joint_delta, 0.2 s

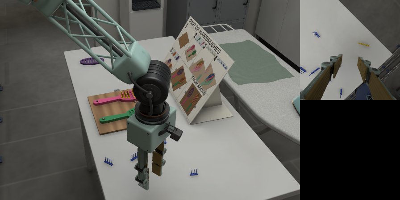R joints 26 46 88 1 47 28, 810 -382 973, 0 2 -100, -82 -57 -1, 54. Torso joints 153. Base. Camera 577 -1039 1779, 26 76 -60, 95 -32 1

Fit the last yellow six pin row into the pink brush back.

R529512483493500531500 B500500500
